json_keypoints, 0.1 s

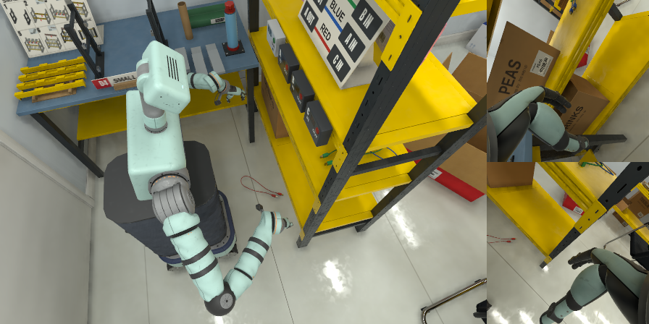R 400 -271 703, -29 8 -95, 95 8 -29, 81, tips 13 -11 103, 18 89 104, 4 90 105. L 380 373 793, 0 26 -97, -100 0 0, 55, tips 13 -5 104, 18 -73 105, 4 -73 105. Base. Camera 241 -586 1829, 8 50 -86, 97 -23 -5
{"right": {"points": [435.3, -280.1, 817.7, 352.3, -275.2, 717.6, 448.4, -266.8, 688.9], "thumb": [12.6, -10.8, 103.1], "index": [17.7, 89.5, 103.9], "middle": [3.9, 89.8, 105.4]}, "left": {"points": [379.8, 341.9, 908.5, 342.1, 372.7, 792.5, 417.2, 373.0, 792.6], "thumb": [12.7, -5.5, 104.2], "index": [18.0, -73.2, 105.5], "middle": [3.6, -73.1, 105.4]}, "base": [0.0, 0.0, 0.000]}

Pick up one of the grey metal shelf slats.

{"right": {"points": [436.1, -274.5, 810.2, 362.5, -262.1, 703.7, 459.8, -244.1, 685.9], "thumb": [12.7, -10.6, 102.5], "index": [18.2, 88.7, 103.6], "middle": [3.9, 89.9, 105.3]}, "left": {"points": [379.7, 341.9, 908.3, 341.9, 372.6, 792.4, 417.2, 373.0, 792.4], "thumb": [12.8, -5.4, 104.2], "index": [17.9, -73.4, 105.5], "middle": [3.6, -73.3, 105.4]}, "base": [0.0, -0.2, 0.000]}
